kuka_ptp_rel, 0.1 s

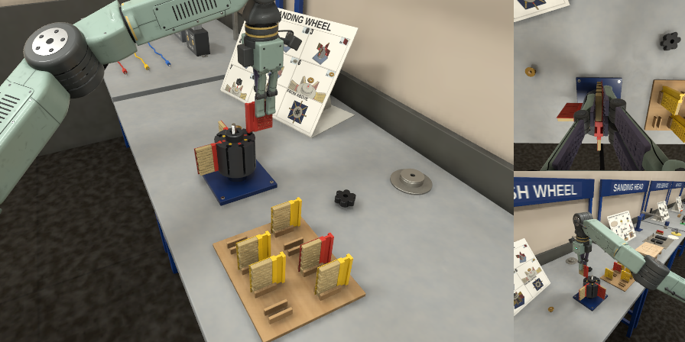R joints -47 117 93 55 66 103 -11, 819 177 1026, 0 -1 -100, 1 -100 1, 8. Torso joints 597. Base. Camera 500 -479 1396, 33 73 -60, 90 -43 -2

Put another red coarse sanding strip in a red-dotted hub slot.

PTP_REL {A1 -0.16, A2 -0.25, A3 0.07, A4 0.46, A5 0.09, A6 -0.37, A7 -0.20}
GRIP(0.3)
